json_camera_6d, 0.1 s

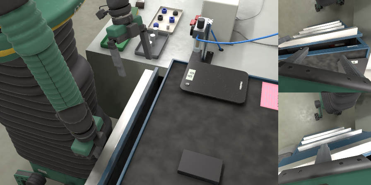R -122 192 936, 15 58 80, 32 -79 52, 0. L -12 -93 979, 25 84 48, 70 -50 51, 110. Camera 891, 0 -72 -70
{"right": {"position": [-0.122, 0.192, 0.936], "rotation": [-0.936, -0.179, 0.303, 0.320, -0.791, 0.521], "gripper": 0.000}, "left": {"position": [-0.012, -0.093, 0.979], "rotation": [-0.665, -0.213, 0.715, 0.704, -0.498, 0.507], "gripper": 0.110}}

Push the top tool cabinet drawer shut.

{"right": {"position": [-0.086, 0.202, 0.925], "rotation": [-0.930, -0.143, 0.340, 0.321, -0.765, 0.559], "gripper": 0.000}, "left": {"position": [-0.011, -0.092, 0.979], "rotation": [-0.666, -0.215, 0.715, 0.704, -0.497, 0.507], "gripper": 0.110}}
